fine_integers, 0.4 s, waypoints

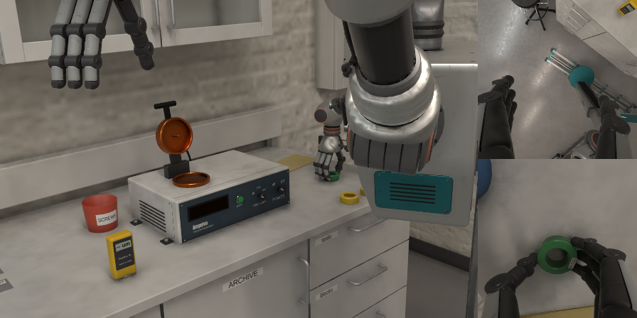R 392 -769 22, 2 1 -100, 48 87 2, 56, tips 0 -37 145, 23 29 147, 0 36 147, -23 27 146. L 383 453 568, 0 0 -100, 0 -100 0, 126, tips 0 76 145, 23 -74 147, 0 -74 147, -23 -74 147. Base. Camera -13 994 639, 38 -88 -29, -92 -38 -5
39172,-76938,2167,7807,30198,202,5565,0,-3733,14481,2303,2899,14652,0,3603,14654,-2303,2714,14649,38264,45259,56799,-31416,-1,-1,12610,0,7575,14485,2303,-7409,14653,0,-7409,14653,-2303,-7409,14653,0,0,0

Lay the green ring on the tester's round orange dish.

39129,-76854,3130,7677,30233,200,4065,0,-2134,14192,2303,1899,14451,0,2705,14553,-2303,1714,14448,38262,45279,56792,-31417,-1,-1,12610,0,7575,14485,2303,-7410,14652,0,-7409,14652,-2303,-7409,14653,-7,-1,-3
